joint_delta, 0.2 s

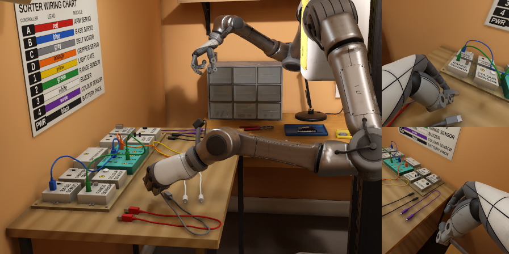R joints 5 54 7 130 75 -81 23, 498 -344 201, -12 32 -94, 94 34 0, 10, tips 17 32 122, 18 70 123, 6 47 80, -11 44 71. L joints -17 40 1 118 27 -41 74, 518 448 53, 46 -54 -71, -76 -65 0, 0, tips 17 -38 134, 17 -61 135, 7 -47 70, -11 -45 62. Torso joints 760. Base. Camera 206 1549 545, 18 -94 -28, -98 -18 -4

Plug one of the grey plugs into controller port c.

R500500500500500500500501t500501499i500499499m500501500r500500500 L500501501502502499499499t501481493i503519492m500500498r500499499 B500500500
